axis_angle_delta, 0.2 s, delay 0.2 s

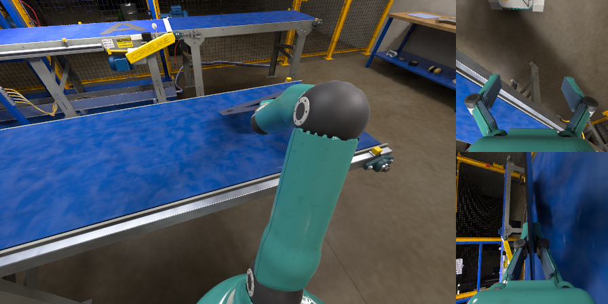R 260 -741 105, 16 -94 -30, -35 23 -91, 2. L 431 148 157, 0 0 -100, 0 100 0, 96. Head -62 45. Camera 99 -73 509, 33 -62 -71, -88 -47 0

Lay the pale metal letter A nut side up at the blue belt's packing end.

right position: -0.5 1.0 -2.7; rotation: 0.81 0.48 -0.34 3.6; gripper: 1.8
left position: 0.0 0.1 0.0; rotation: -0.80 -0.59 0.04 0.1
